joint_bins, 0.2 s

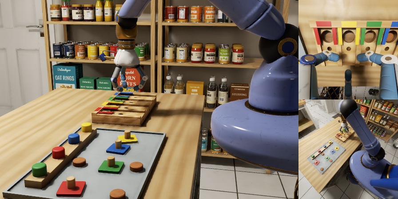R joints -7 46 -43 92 37 56 72, 533 -191 96, 1 0 -100, -50 -87 0, 46, tips 0 -31 132, 27 16 133, -27 15 132. Torso joints 528. Base. Camera 227 916 384, 19 -94 -27, -98 -20 0

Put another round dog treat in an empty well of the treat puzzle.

103 114 126 155 126 115 140 83 128 128 128 128 128 128 128 128 128 128 128 128 128
